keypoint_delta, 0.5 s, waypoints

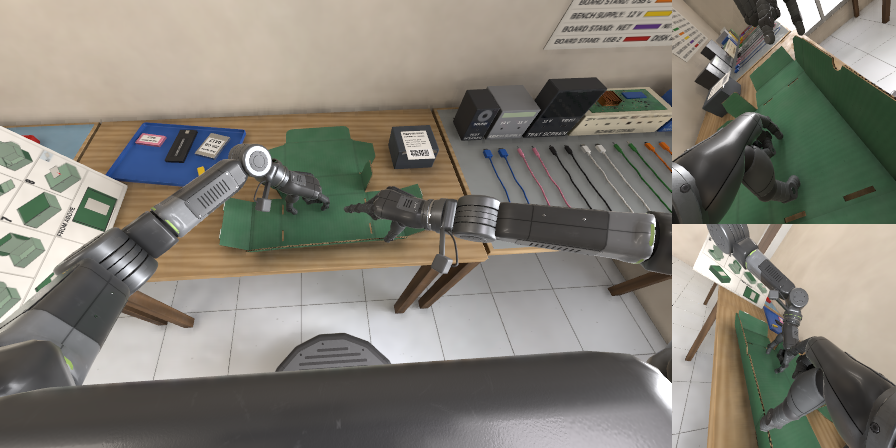R 74 520 317, -40 89 20, -80 -45 40, 71, tips 16 -11 123, 15 105 124, 6 44 74, -10 40 66, -21 39 60. L -74 612 417, 1 100 2, -99 1 -16, 42, tips 15 -9 119, 15 -87 121, 6 -43 74, -10 -40 66, -21 -39 59. Base. Head -3 58. Camera 1405, 0 85 52, 100 0 0

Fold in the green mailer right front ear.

R529500496514494491542534473t500515501i500481502m500500500r500500500l500500500 L503505493499498495490501494t498499500i503503501m500500501r500500500l501500500 B500500500
